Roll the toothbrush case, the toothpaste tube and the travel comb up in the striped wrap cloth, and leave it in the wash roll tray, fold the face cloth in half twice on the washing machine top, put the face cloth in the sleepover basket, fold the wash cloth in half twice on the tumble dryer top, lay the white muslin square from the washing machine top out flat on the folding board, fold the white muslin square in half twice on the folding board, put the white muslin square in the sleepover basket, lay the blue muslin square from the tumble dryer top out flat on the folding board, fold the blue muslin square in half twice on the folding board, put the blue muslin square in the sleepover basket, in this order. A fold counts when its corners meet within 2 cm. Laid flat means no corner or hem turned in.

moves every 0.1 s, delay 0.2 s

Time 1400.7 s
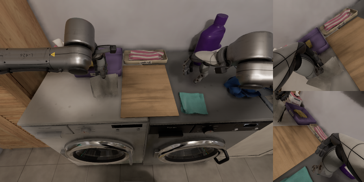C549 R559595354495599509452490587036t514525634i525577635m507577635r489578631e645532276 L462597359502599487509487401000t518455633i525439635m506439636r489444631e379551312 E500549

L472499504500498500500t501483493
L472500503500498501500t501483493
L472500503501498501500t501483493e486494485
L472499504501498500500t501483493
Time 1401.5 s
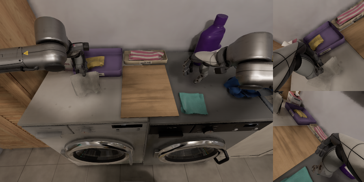C549 R559595354495599509452490587036t514525634i525577635m507577635r489578631e645533276 L439598363502599488514487402000t518455633i525439635m506439636r489444631e365547297 E500549

Lt501483493
Lt501483493
Lt501483493
Lt501483493
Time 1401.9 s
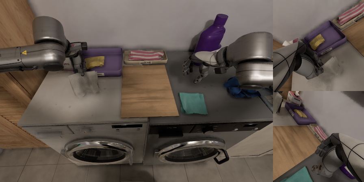C549 R559595354495599509452490587036t514525634i525577635m507577635r489578631e645533276 L438598363502599488515487402000t518455633i525439635m506439636r489444631e364547296 E500549

Lt501483493 B501500498
Lt501483493 B505502487
Lt501483493 B512505471
Lt501483493 B518507457
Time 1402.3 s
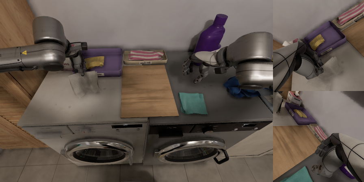C548 R559595354495599509452490587036t514525634i525577635m507577635r489578631e645533277 L438598363502599488515488402000t518455633i525439635m506439636r489444631e364547296 E500549

Lt501483493 B520507454
Lt501483493 B516506462
Lt501483493 B509503479
Lt501483493
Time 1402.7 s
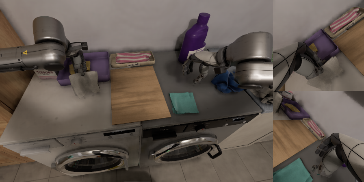C549 R559596354495600509452490587036t514525634i525577635m507577635r489578631e645533277 L438598364502599487515487402000t518455633i525439635m506439636r489444631e364547293 E500549

Lt501483493
Lt501483493
Lt501483493
Lt501483493
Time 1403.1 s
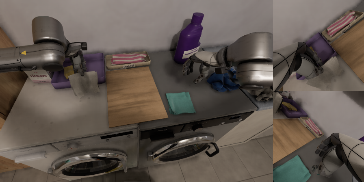C548 R559595353495599509452489587036t514525634i525577635m507577635r489578631e645532276 L438597363502599488515488402000t518455633i525439635m506439636r489444631e364547297 E500549

Lt501483493
Lt501483493
Lt501483493
Lt501483493
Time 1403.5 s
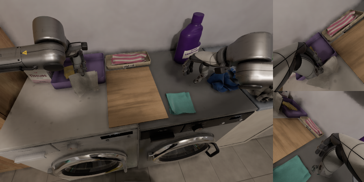C549 R559595354495599509452490587036t514525634i525577635m507577635r489578631e645533276 L438598363502599488515487402000t518455633i525439635m506439636r489444631e364547296 E500549

Lt501483493
Lt501483493
Lt501483493
Lt501483493
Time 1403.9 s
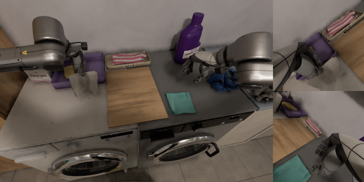C549 R559595354495599509452490587036t514525634i525577635m507577635r489578631e645533276 L438598363502599488515488402000t518455633i525439635m506439636r489444631e364547296 E500549

Lt501483493
Lt501483493
Lt501483493
Lt501483493
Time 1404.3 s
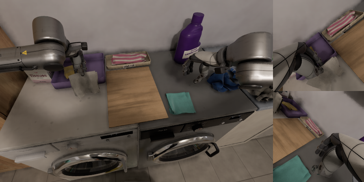C549 R559595354495599509452490587036t514525634i525577635m507577635r489578631e645533276 L438598363502599488515488402000t518455633i525439635m506439636r489444631e364547296 E500549

Lt501483493
Lt501483493
Lt501483493
Lt501483493
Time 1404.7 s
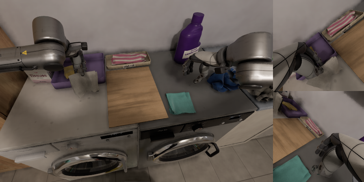C549 R559595354495599509452490587036t514525634i525577635m507577635r489578631e645533276 L438598363502599488515488402000t518455633i525439635m506439636r489444631e364547296 E500549

Lt501483493
Lt501483493
Lt501483493
Lt501483493
